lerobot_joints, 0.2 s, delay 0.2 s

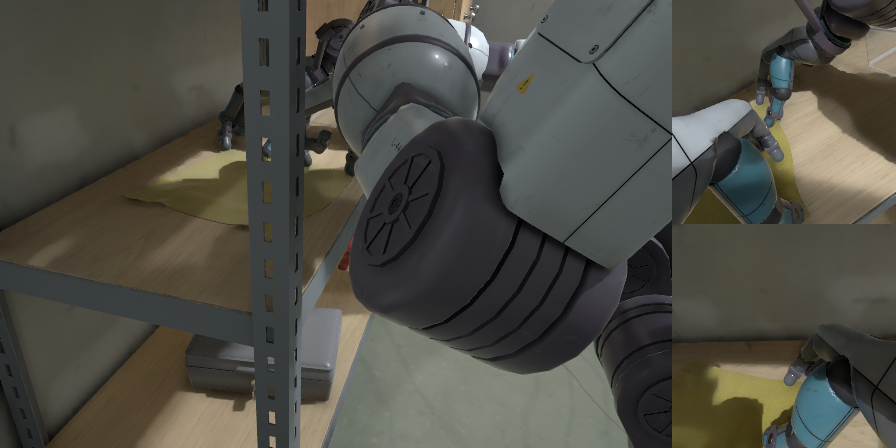R joints 42 31 -5 93 66 -50 11, 733 -274 468, 4 66 -75, 100 -5 0, 38, tips 22 17 153, 21 98 154, 9 54 93. L joints 67 9 -71 103 0 -79 70, 576 -244 469, -4 -18 -98, -99 15 1, 37, tips 22 -18 153, 21 -98 154, 8 -54 93. Torso joints 227. Camera 359 517 757, 22 -86 -45, -96 -27 4
{"right_j1.pos": 41.5, "right_j2.pos": 31.2, "right_j3.pos": -4.8, "right_j4.pos": 93.2, "right_j5.pos": 65.9, "right_j6.pos": -49.7, "right_j7.pos": 11.1, "right_grip.pos": 32, "right_thumb_x.pos": 22.3, "right_thumb_y.pos": 17.3, "right_thumb_z.pos": 152.8, "right_index_x.pos": 21.1, "right_index_y.pos": 97.7, "right_index_z.pos": 154.5, "right_middle_x.pos": 8.9, "right_middle_y.pos": 54.3, "right_middle_z.pos": 92.9, "left_j1.pos": 66.7, "left_j2.pos": 8.8, "left_j3.pos": -70.7, "left_j4.pos": 102.8, "left_j5.pos": 0.4, "left_j6.pos": -79.4, "left_j7.pos": 69.5, "left_grip.pos": 31, "left_thumb_x.pos": 22.0, "left_thumb_y.pos": -18.0, "left_thumb_z.pos": 153.2, "left_index_x.pos": 21.2, "left_index_y.pos": -97.9, "left_index_z.pos": 154.1, "left_middle_x.pos": 8.0, "left_middle_y.pos": -53.9, "left_middle_z.pos": 92.9, "t1.pos": 227.5}

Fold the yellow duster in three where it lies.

{"right_j1.pos": 41.6, "right_j2.pos": 31.3, "right_j3.pos": -5.1, "right_j4.pos": 92.8, "right_j5.pos": 66.3, "right_j6.pos": -50.1, "right_j7.pos": 10.7, "right_grip.pos": 17, "right_thumb_x.pos": 22.3, "right_thumb_y.pos": 32.3, "right_thumb_z.pos": 151.8, "right_index_x.pos": 23.2, "right_index_y.pos": 82.5, "right_index_z.pos": 153.5, "right_middle_x.pos": 8.9, "right_middle_y.pos": 53.3, "right_middle_z.pos": 88.9, "left_j1.pos": 66.8, "left_j2.pos": 8.6, "left_j3.pos": -70.4, "left_j4.pos": 101.8, "left_j5.pos": 1.3, "left_j6.pos": -79.0, "left_j7.pos": 69.2, "left_grip.pos": 15, "left_thumb_x.pos": 22.0, "left_thumb_y.pos": -34.4, "left_thumb_z.pos": 151.3, "left_index_x.pos": 23.1, "left_index_y.pos": -82.7, "left_index_z.pos": 152.6, "left_middle_x.pos": 9.0, "left_middle_y.pos": -52.9, "left_middle_z.pos": 88.8, "t1.pos": 227.1}
